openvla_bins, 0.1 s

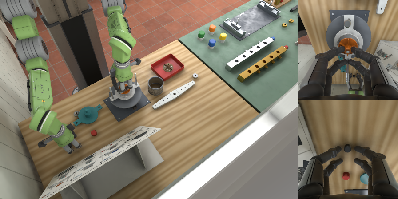R -338 190 920, 7 47 88, -58 -70 42, 31, tips 19 -24 147, 18 23 147, -18 24 146, -18 -23 147. L -125 -54 925, -13 57 81, 57 71 -41, 12, tips 18 13 147, 18 -15 147, -18 -8 144, -18 7 144. Base. Camera 901, 0 -52 -85

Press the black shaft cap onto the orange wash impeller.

128 128 128 128 128 128 64 128 128 128 128 128 128 128 128 128 128 128 128 128 128 129 128 128 128 0 128 128 128 128 128 128 128 128 128 128 128 128 128 128 128
